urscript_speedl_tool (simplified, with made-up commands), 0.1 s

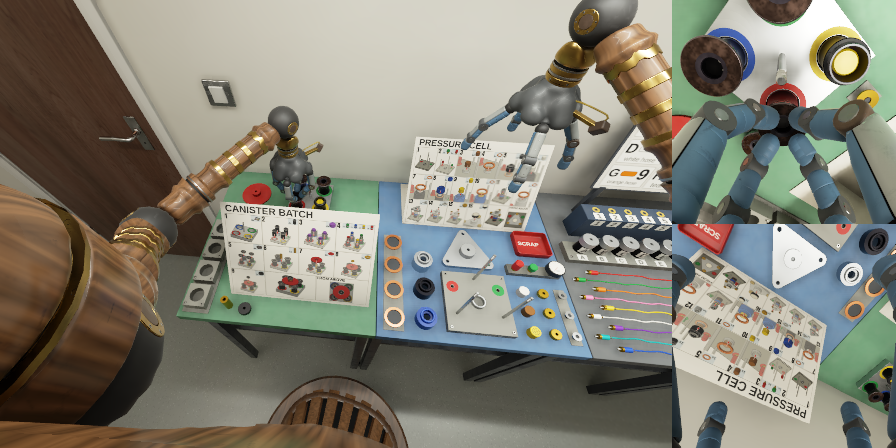R 424 479 539, 0 100 0, -95 0 31, 195, tips 0 -110 179, 109 0 179, 0 109 179, -109 0 179. L -140 766 663, 0 100 0, 99 0 -15, 21, tips 0 20 179, 20 0 179, 0 -20 179, -20 0 179. Base. Camera 1715, 0 82 57, 100 0 0

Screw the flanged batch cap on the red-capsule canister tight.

right: speedl(in_tool([0.002, -0.005, 0.000, 0.00, 0.00, 0.00]), a=5)
right: rq_move(0)
right: set_thumb([0.000, 0.000, 0.000])
right: set_index([0.000, 0.000, 0.000])
right: set_middle([0.000, 0.000, 0.000])
right: set_ring([0.000, 0.000, 0.000])
left: speedl(in_tool([0.000, 0.000, 0.022, -0.02, -0.02, -0.29]), a=5)
left: rq_move(228)
left: set_thumb([0.000, 0.000, 0.000])
left: set_index([0.000, 0.000, 0.000])
left: set_middle([0.000, 0.000, 0.000])
left: set_ring([0.000, 0.000, 0.000])
set_base([0.000, 0.000, 0.00])
